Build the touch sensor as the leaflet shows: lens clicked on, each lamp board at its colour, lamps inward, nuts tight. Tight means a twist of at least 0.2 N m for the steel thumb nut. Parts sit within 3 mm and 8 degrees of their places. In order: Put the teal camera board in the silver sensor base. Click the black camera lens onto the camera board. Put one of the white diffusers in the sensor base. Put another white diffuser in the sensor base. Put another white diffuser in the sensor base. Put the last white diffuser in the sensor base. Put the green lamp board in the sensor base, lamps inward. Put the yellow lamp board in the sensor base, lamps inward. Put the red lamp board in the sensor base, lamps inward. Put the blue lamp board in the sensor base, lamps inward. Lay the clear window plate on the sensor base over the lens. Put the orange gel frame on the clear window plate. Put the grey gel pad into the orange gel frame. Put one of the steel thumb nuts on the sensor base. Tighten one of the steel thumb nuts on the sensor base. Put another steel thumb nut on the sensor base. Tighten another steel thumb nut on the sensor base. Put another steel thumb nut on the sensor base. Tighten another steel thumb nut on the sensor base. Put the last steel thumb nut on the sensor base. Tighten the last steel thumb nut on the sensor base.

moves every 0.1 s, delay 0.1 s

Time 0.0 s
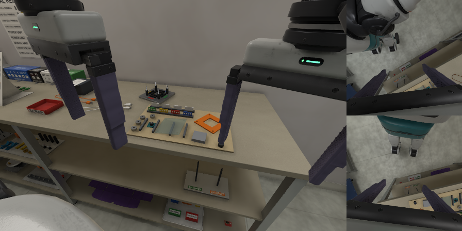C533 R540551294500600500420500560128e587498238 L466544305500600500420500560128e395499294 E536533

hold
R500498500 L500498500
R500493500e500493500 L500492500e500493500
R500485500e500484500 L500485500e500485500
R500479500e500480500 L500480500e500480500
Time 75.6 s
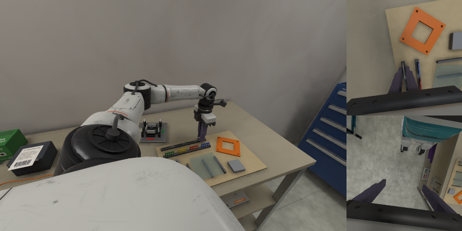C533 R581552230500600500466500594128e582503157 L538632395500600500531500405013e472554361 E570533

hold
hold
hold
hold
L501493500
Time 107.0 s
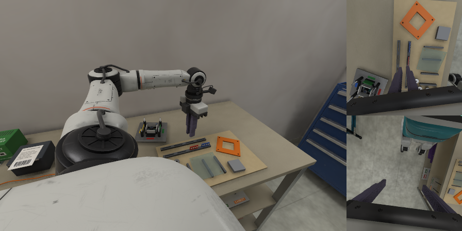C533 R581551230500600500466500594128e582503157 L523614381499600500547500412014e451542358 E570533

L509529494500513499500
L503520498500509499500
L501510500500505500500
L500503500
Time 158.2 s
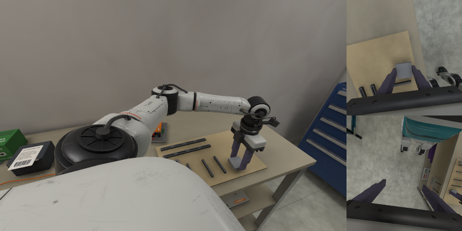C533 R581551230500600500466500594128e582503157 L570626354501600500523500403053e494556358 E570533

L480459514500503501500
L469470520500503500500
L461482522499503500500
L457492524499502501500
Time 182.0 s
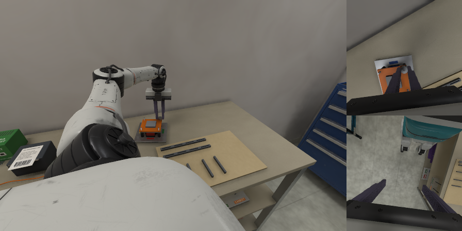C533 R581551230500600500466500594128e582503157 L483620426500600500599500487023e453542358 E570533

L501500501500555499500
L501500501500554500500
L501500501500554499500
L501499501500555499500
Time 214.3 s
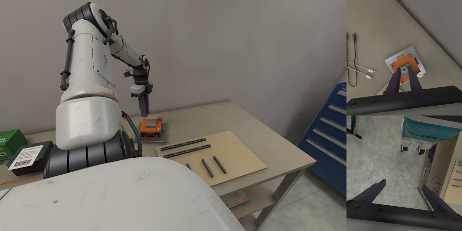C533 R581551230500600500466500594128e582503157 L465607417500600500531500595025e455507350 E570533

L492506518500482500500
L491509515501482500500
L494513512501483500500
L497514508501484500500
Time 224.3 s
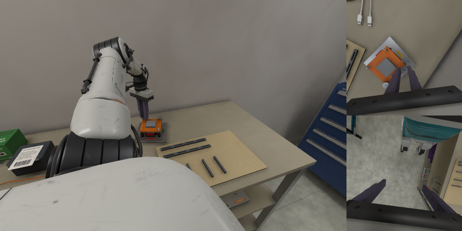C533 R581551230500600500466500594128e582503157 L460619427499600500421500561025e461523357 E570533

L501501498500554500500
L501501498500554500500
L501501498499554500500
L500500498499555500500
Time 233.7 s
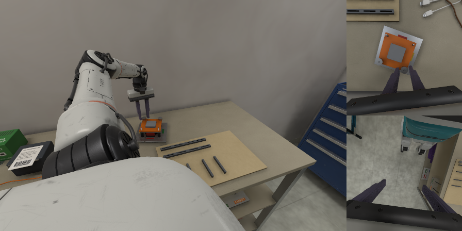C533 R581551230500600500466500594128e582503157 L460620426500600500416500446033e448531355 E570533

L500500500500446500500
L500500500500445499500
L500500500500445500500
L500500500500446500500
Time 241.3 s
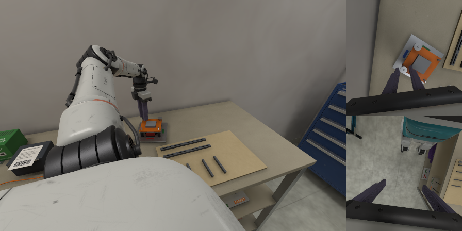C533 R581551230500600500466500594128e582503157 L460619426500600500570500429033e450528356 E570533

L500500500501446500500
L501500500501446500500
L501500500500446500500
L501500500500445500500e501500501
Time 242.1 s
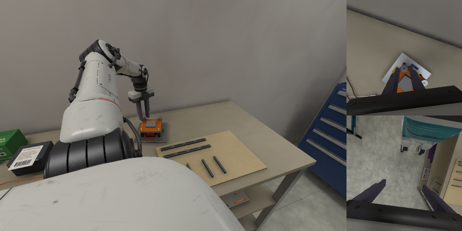C533 R581551230500600500466500594128e582503157 L461620426500600500564500577033e453525356 E570533

L500500502500446500500
L500500501500446500500
L500500501500446500500
L500500501500446500500
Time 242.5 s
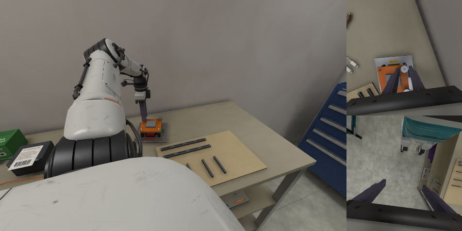C533 R581551230500600500466500594128e582503157 L461620426500600500486500599033e456524356 E570533

L500500500500446500500
L500500500500449500467
L499500500500469500500
hold
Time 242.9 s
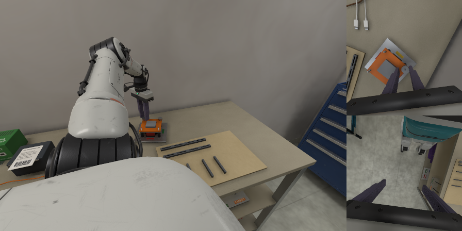C533 R581551230500600500466500594128e582503157 L461620426499600500421500561033e459523357 E570533

L500500500500499500500
hold
hold
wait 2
L502500499499523499500
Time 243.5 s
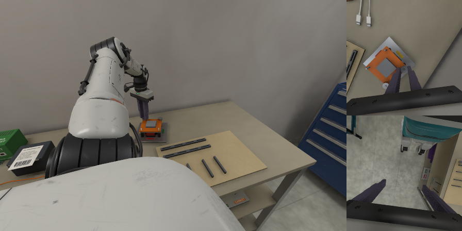C533 R581551230500600500466500594128e582503157 L460620427499600500419499558024e459523357 E570533

L502500498499546499500
L502500498500553499500
L501500498500554500500
L501501498500554500500
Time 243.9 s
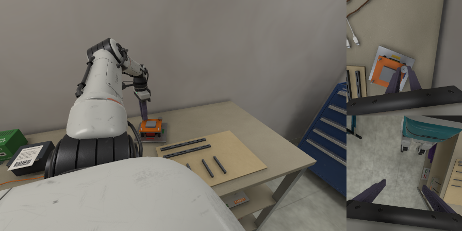C533 R581551230500600500466500594128e582503157 L461620426500600500460500592023e457524357 E570533

L501501498500554500500
L501500498499553500500
L500500499499553500500
L500500499500553500500
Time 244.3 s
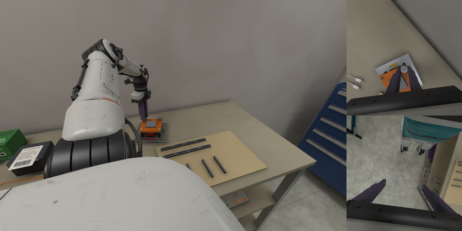C533 R581551230500600500466500594128e582503157 L461620426499600500540500592023e454525356 E570533

L500500499500553499500
L500500499500553499500
L500500499500553500500
L500500500500553500500
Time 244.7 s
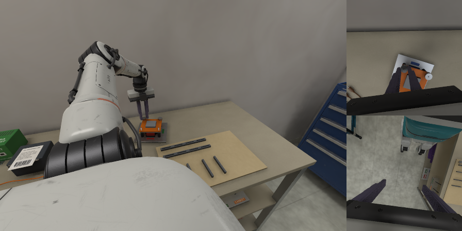C533 R581551230500600500466500594128e582503157 L460620426500600500594500534023e452526356 E570533

L500500500499553500500
L500500500500553500500
L500499500500553499500
L501499500500553499500
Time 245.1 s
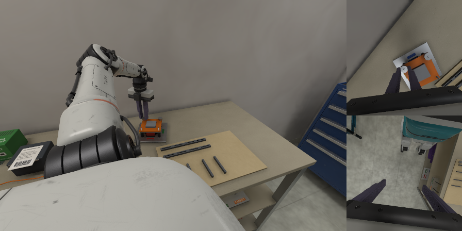C533 R581551230500600500466500594128e582503157 L460620426500600500589500454023e450527355 E570533

L501499501500552500500
L502499501500552500500
L502499500500553500500
L502499500500553499500
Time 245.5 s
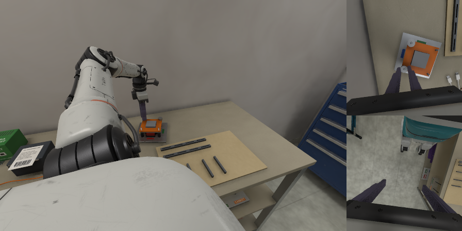C533 R581551230500600500466500594128e582503157 L459620426499600500528500404023e449529355 E570533

L503499500499549499500
L503499500499531499500
hold
hold
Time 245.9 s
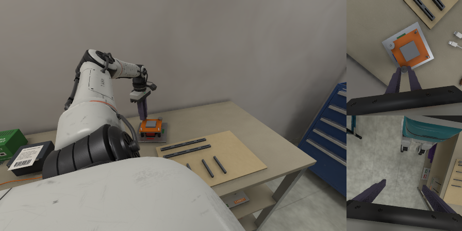C533 R581551230500600500466500594128e582503157 L460620427500600500463500407023e448531355 E570533

hold
L503499499500506500500
L503500499500511500500
L503500499500508499500
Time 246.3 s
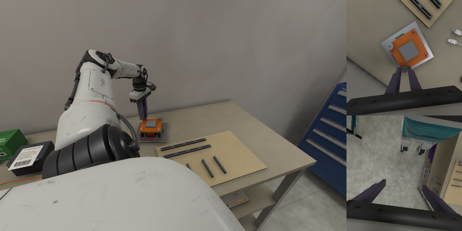C533 R581551230500600500466500594128e582503157 L460620427499600500459500409023e448531355 E570533

hold
hold
L503499499499508499500
L503499499499515499500
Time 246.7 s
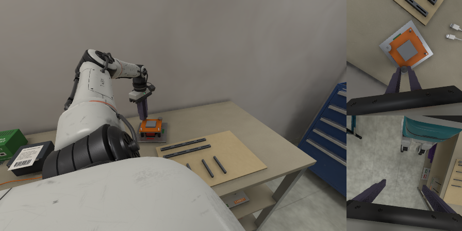C533 R581551230500600500466500594128e582503157 L460620427499600500453500412023e448530355 E570533

L502499499500511499500
L502499499
hold
hold
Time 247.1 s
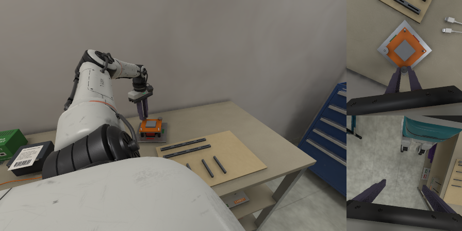C533 R581551230500600500466500594128e582503157 L460620427500600500441500419024e448531355 E570533

L502499499500500500514
L502499499500500500509
hold
L501499499499500499500
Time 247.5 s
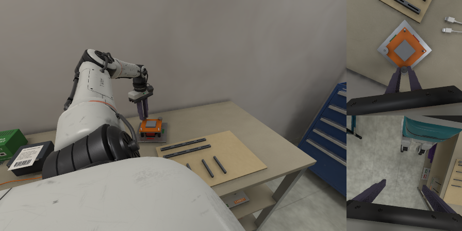C533 R581551230500600500466500594128e582503157 L460620427499600501441500420024e448530355 E570533

hold
L500500500
L500497500
L501490499
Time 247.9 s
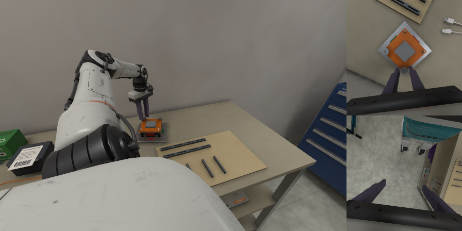C533 R581551230500600500466500594128e582503157 L460619426500600500440500420033e448531355 E570533

L505482494500497500500
L512475486500491500500
L520478477500487500500
L527489467500485500500
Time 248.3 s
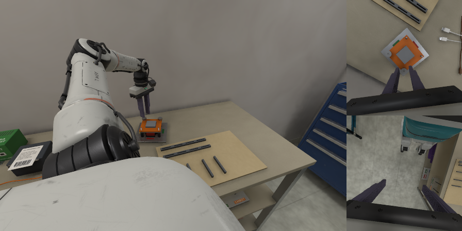C533 R581551230500600500466500594128e582503157 L464611422500600500448500415033e446524353 E570533

L530499460500484500500
L530502458499483500500
L530502458499483499500
L532501460499484499500
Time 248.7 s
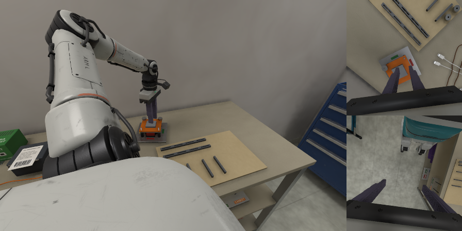C533 R581551230500600500466500594128e582503157 L477610405499600500471500404033e444510347 E570533

L533499462499484499500
L532499463500484499500
L532499463500484500500
L532498461499484500500
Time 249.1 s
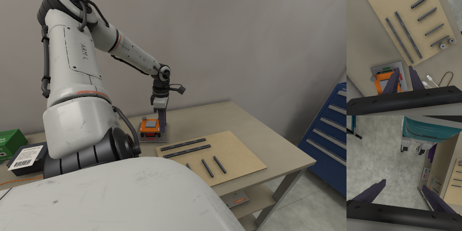C533 R581551230500600500466500594128e582503157 L491610387500600501495501400033e448501343 E570533

L533499461499484499500
L535500460499483499500
L535501459499483499500
L534502458499484499500e519493499
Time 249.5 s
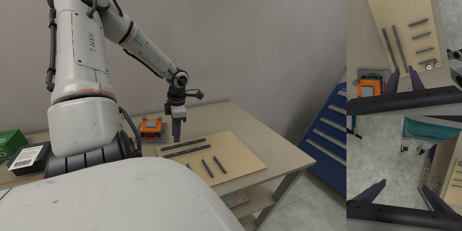C533 R581551230500600500466500594128e582503157 L506610370500600500520500402033e457493340 E570533

L531501460500484499500e511501504
L527500465500485500500e508505507
L521500473499488499500e507505506
L515500483499492499500e507502503
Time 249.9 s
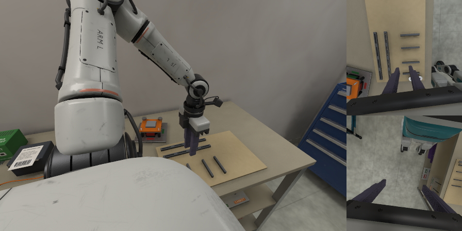C533 R581551230500600500466500594128e582503157 L519610353499600500542501409033e464492341 E570533

L509499491500496499500e505500501
L504499496e501500500
L501500499499499500500e499501500
Le499501501
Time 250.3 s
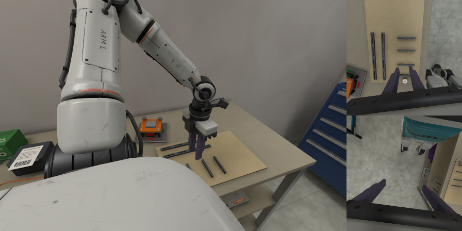C533 R581552230500600500466500594128e582503157 L522610349500600500547500412033e467492342 E570533

hold
B496500500
B484500500
B468500499
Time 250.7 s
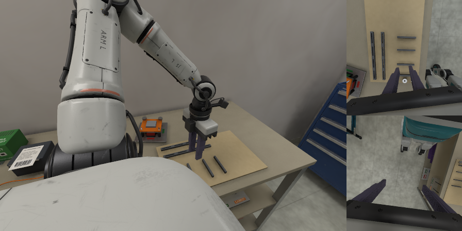C533 R581552230500600500466500594128e582503157 L522610349500600500547500412033e467492342 E570533

B456500499
B453500499
B459500500
B472500500
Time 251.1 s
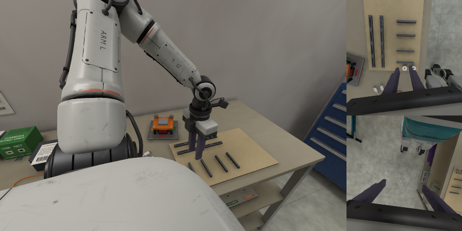C533 R581551230500600500466500594128e585503158 L523610349500600500547500412033e470492343 E570533

B489500500
hold
hold
L500505500 B499500500
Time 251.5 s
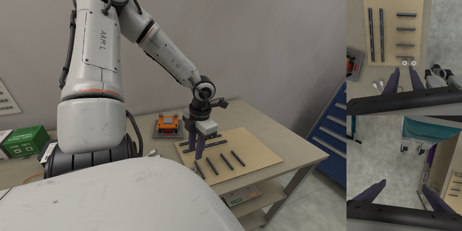C533 R581552230500600500466500594128e582503157 L522610349500600500547500412033e466492342 E570533

L498510499
L498519498
L500528498
L499532498
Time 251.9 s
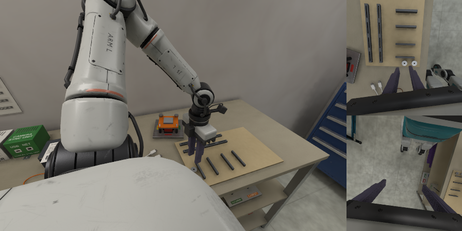C533 R581551230500600500466500594128e582503157 L522616349500600500547500412033e470494344 E570533

L497530498
L498522499
L501513500
L501506500
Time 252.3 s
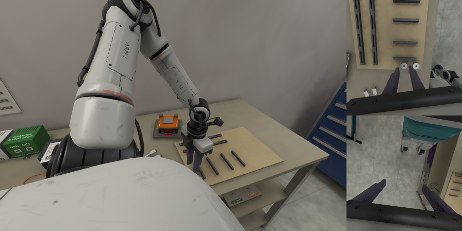C533 R581551230500600500466500594128e582503157 L521628348500600500547500412033e477499348 E570533

hold
hold
hold
hold
hold
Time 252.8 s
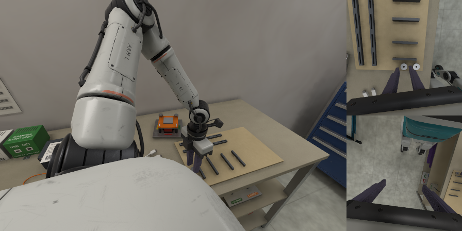C533 R581551230500600500466500594128e582503157 L521629348500600500547500412033e478500349 E570533

hold
hold
hold
L500500501
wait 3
L502504501
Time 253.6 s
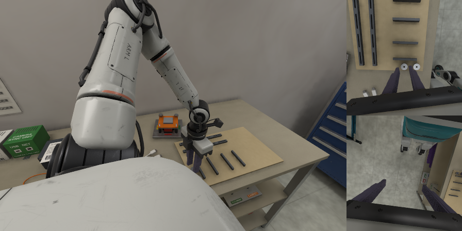C533 R581551230500600500466500594128e582503157 L521629348500600500547500412033e478500349 E570533

L504508503
L503510502
L502510501
L500506500
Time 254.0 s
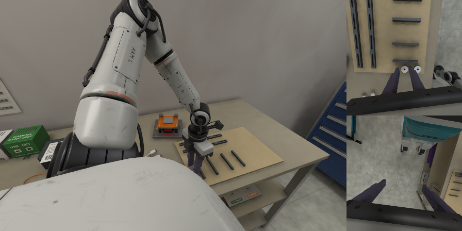C533 R581551230500600500466500594128e582503157 L523632349500600500547500412033e480502350 E570533

L500502500
hold
L500500500500500500467
hold
L501500500
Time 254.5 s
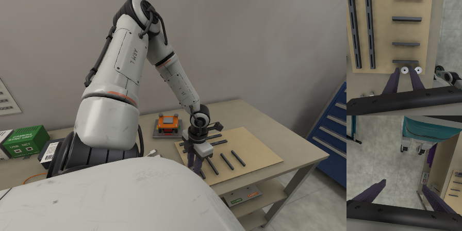C533 R581551230500600500466500594128e582503157 L523633349500600500547500412033e481503351 E570533

hold
hold
hold
L500493500
L500484500
